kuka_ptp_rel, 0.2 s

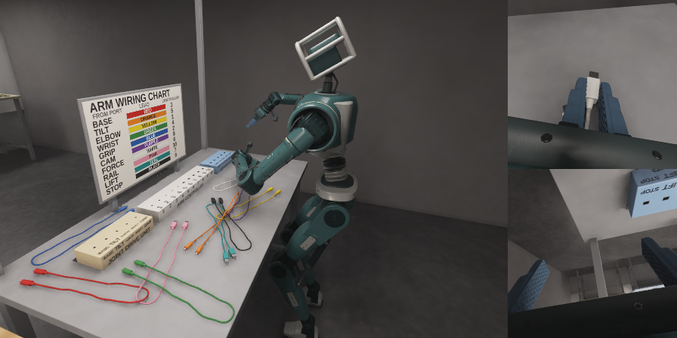R joints 51 84 -47 128 60 -66 48, 462 -345 206, 64 0 -77, 0 100 0, 110. L joints 42 12 -69 85 92 -48 108, 368 -165 29, -19 -86 -47, -93 31 -18, 15. Torso joints 404. Base. Camera -38 1204 598, 27 -88 -39, -95 -31 3

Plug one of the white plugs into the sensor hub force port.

L: PTP_REL {A1 3.58, A2 1.88, A3 -0.95, A4 4.97, A5 -4.73, A6 -0.73, A7 5.37}
L: GRIP(0.0)
